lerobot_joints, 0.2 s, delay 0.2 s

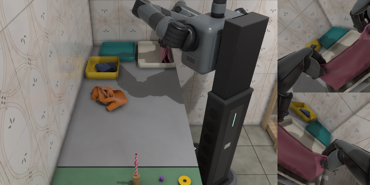R joints 36 41 -25 98 60 -72 -17, 643 -170 958, 9 -5 -99, 61 80 2, 0, tips 17 41 122, 25 58 125, 6 57 125, -13 51 121. L joints 99 22 -96 106 77 -101 155, 481 -59 959, 1 2 -100, -62 -79 -2, 1, tips 16 -40 123, 24 -57 125, 6 -57 126, -13 -49 121. Torso joints 669. Base. Camera -772 999 1734, 67 -46 -58, -56 -83 0
{"right_j1.pos": 36.0, "right_j2.pos": 41.0, "right_j3.pos": -24.8, "right_j4.pos": 98.2, "right_j5.pos": 59.8, "right_j6.pos": -72.2, "right_j7.pos": -17.4, "right_grip.pos": 0, "right_thumb_x.pos": 17.4, "right_thumb_y.pos": 40.7, "right_thumb_z.pos": 122.1, "right_index_x.pos": 24.5, "right_index_y.pos": 58.3, "right_index_z.pos": 124.7, "right_middle_x.pos": 5.6, "right_middle_y.pos": 57.0, "right_middle_z.pos": 125.1, "right_ring_x.pos": -12.9, "right_ring_y.pos": 51.3, "right_ring_z.pos": 121.1, "left_j1.pos": 98.7, "left_j2.pos": 21.6, "left_j3.pos": -95.6, "left_j4.pos": 105.9, "left_j5.pos": 77.4, "left_j6.pos": -100.8, "left_j7.pos": 155.5, "left_grip.pos": 1, "left_thumb_x.pos": 15.9, "left_thumb_y.pos": -40.0, "left_thumb_z.pos": 122.6, "left_index_x.pos": 24.4, "left_index_y.pos": -57.2, "left_index_z.pos": 125.0, "left_middle_x.pos": 5.6, "left_middle_y.pos": -57.4, "left_middle_z.pos": 125.6, "left_ring_x.pos": -12.8, "left_ring_y.pos": -49.5, "left_ring_z.pos": 121.3, "t1.pos": 669.3, "forward.pos": 0.0, "left.pos": 0.0, "turn_left.pos": 0.0}

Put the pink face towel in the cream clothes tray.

{"right_j1.pos": 40.4, "right_j2.pos": 37.4, "right_j3.pos": -29.0, "right_j4.pos": 92.4, "right_j5.pos": 57.2, "right_j6.pos": -72.0, "right_j7.pos": -16.6, "right_grip.pos": 0, "right_thumb_x.pos": 20.4, "right_thumb_y.pos": 64.9, "right_thumb_z.pos": 111.0, "right_index_x.pos": 23.5, "right_index_y.pos": 41.4, "right_index_z.pos": 117.4, "right_middle_x.pos": 5.6, "right_middle_y.pos": 47.8, "right_middle_z.pos": 120.5, "right_ring_x.pos": -13.2, "right_ring_y.pos": 52.1, "right_ring_z.pos": 121.1, "left_j1.pos": 97.2, "left_j2.pos": 26.1, "left_j3.pos": -97.5, "left_j4.pos": 107.0, "left_j5.pos": 75.4, "left_j6.pos": -96.4, "left_j7.pos": 152.9, "left_grip.pos": 0, "left_thumb_x.pos": 20.4, "left_thumb_y.pos": -66.6, "left_thumb_z.pos": 110.0, "left_index_x.pos": 22.5, "left_index_y.pos": -39.3, "left_index_z.pos": 117.2, "left_middle_x.pos": 5.6, "left_middle_y.pos": -46.4, "left_middle_z.pos": 120.2, "left_ring_x.pos": -12.9, "left_ring_y.pos": -49.7, "left_ring_z.pos": 121.2, "t1.pos": 669.2, "forward.pos": -0.1, "left.pos": 0.0, "turn_left.pos": 0.0}
